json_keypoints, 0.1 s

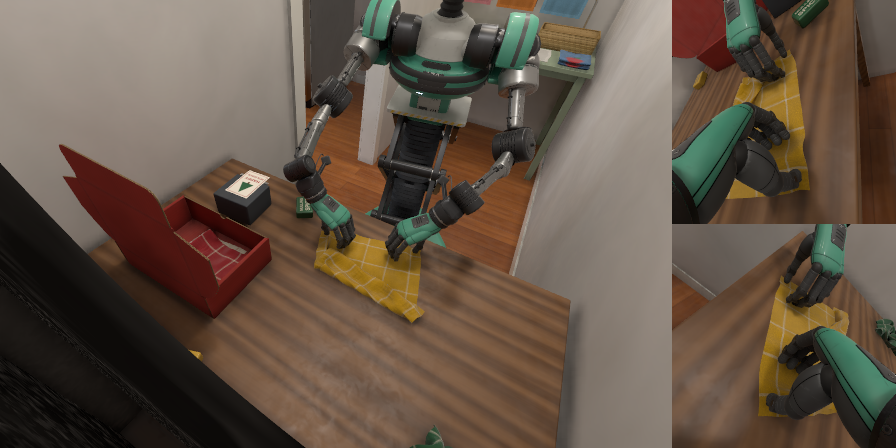R 625 -120 15, 1 0 -100, 13 99 0, 43, tips 15 16 125, 21 75 125, 4 74 125, -13 75 122, -28 76 109. L 602 69 15, 1 -1 -100, -40 92 -1, 43, tips 15 -17 124, 21 -74 125, 4 -74 125, -12 -74 122, -28 -79 110. Base. Camera 1236 87 694, -67 -23 -70, -36 93 4
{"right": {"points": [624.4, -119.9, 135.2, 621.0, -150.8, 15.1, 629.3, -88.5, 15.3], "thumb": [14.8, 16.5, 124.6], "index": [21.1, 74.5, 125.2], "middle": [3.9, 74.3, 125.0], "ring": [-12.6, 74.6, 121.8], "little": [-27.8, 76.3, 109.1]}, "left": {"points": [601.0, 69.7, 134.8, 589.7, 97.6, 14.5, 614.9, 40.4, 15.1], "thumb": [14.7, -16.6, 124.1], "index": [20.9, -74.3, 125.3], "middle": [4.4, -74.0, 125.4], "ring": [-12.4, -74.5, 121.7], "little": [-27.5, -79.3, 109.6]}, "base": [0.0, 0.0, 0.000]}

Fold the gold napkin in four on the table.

{"right": {"points": [625.5, -113.5, 132.8, 622.4, -139.3, 12.6, 629.5, -85.7, 13.0], "thumb": [14.7, 20.8, 124.6], "index": [21.1, 70.5, 125.2], "middle": [3.9, 69.3, 125.0], "ring": [-12.6, 69.6, 121.8], "little": [-27.8, 71.3, 109.1]}, "left": {"points": [603.9, 64.1, 132.4, 594.3, 88.0, 12.1, 616.2, 38.3, 12.8], "thumb": [14.7, -20.6, 124.1], "index": [20.9, -69.3, 125.3], "middle": [4.4, -69.0, 125.4], "ring": [-12.4, -69.5, 121.7], "little": [-27.5, -76.9, 109.6]}}
